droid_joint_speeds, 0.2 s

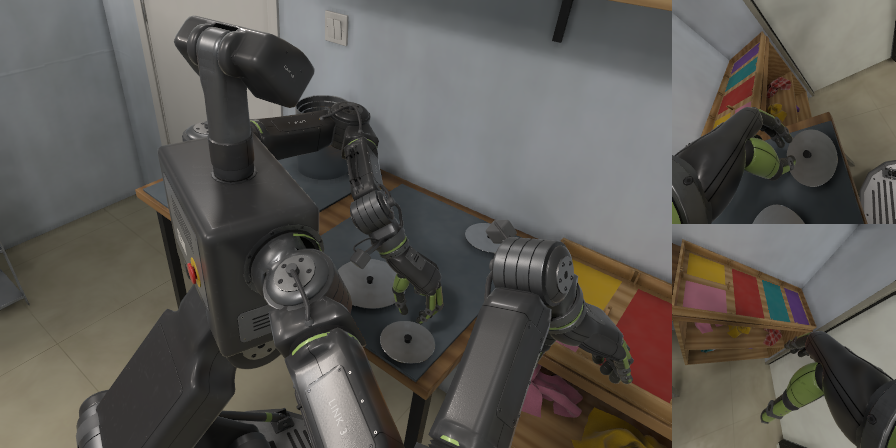R joints 112 104 -77 132 -97 93 -138, 311 -429 1070, 0 0 -100, 96 -29 0, 96, tips 15 -12 123, 21 106 124, 4 106 125, -13 107 122, -28 104 102. L joints 87 8 -98 121 48 -69 70, 310 -124 891, 0 0 -100, -61 79 0, 19, tips 15 -30 124, 24 -64 125, 6 -64 125, -10 -40 66, -21 -39 59. Torso joints 380. Base. Camera -167 -668 1611, 39 71 -59, 88 -47 2

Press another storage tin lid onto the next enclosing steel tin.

[0.00, 0.00, 0.00, 0.00, 0.00, 0.00, 0.00, 0.00, 0.000, 0.000, 0.000, 0.000, 0.000, 0.000, 0.000, 0.000, 0.000, 0.000, 0.000, 0.000, 0.000, 0.000, 0.000, -0.22, -0.10, -0.17, -0.05, -0.31, -0.01, 0.12, 0.80, 0.000, 0.000, 0.000, 0.000, 0.000, 0.000, 0.000, 0.000, 0.000, 0.000, 0.000, 0.000, 0.000, 0.000, 0.000, 0.000, 0.000, 0.000, 0.00]
